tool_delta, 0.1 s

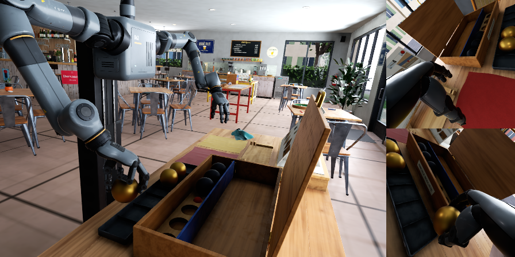R -170 336 604, -1 100 -4, 99 1 16, 66, tips 17 8 124, 28 90 125, 6 90 125, -13 42 57. L 146 272 1253, 0 100 0, -47 0 88, 89, tips 17 6 124, 28 -100 125, 6 -100 125, -13 -40 66. Base. Camera 495, 1 26 97, 100 -6 0

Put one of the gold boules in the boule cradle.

R487523491501495488485t504539492i498479499m500481497r500499500 L500500500500500500499t500499500i500501500m500500500r500500500 B500500500
